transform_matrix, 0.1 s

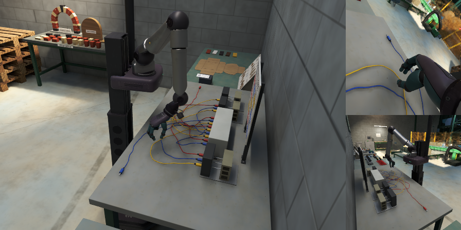R 202 -320 95, 0 0 -100, -92 -39 0, 24, tips 15 27 124, 24 66 125, 6 66 125, -10 40 66, -22 39 60. Base. Camera 379 -1368 855, -9 86 -51, 99 13 5
matrix: 0.386 -0.923 -0.002 0.202 -0.923 -0.386 0.003 -0.320 -0.004 0.000 -1.000 0.095; gripper: 0.024; thumb: 0.015 0.027 0.124; index: 0.024 0.066 0.125; middle: 0.006 0.066 0.125; ring: -0.010 0.040 0.066; little: -0.022 0.039 0.060
base: 0.000 0.000 0.000

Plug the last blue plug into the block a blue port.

matrix: 0.160 -0.987 -0.002 0.150 -0.987 -0.160 0.004 -0.388 -0.005 0.001 -1.000 0.096; gripper: 0.025; middle: 0.007 0.067 0.125; little: -0.021 0.039 0.060
